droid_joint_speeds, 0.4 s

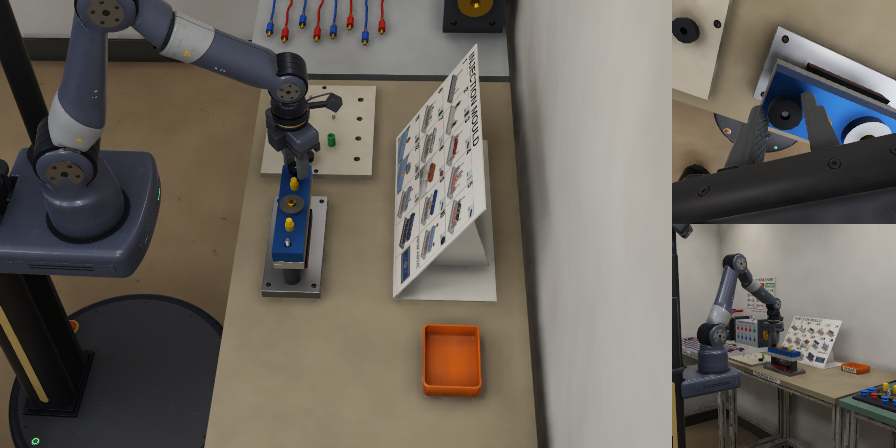R joints -10 28 94 0 57 149, 467 69 140, 0 0 -100, 65 -76 0, 34. Torso joints 539. Base. Camera 698 -1220 1523, -8 64 -77, 100 8 -4

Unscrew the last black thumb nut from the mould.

[0.00, 0.00, 0.00, 0.00, 0.01, 0.00, 0.80, 0.000, 0.000, 0.000, 0.000]
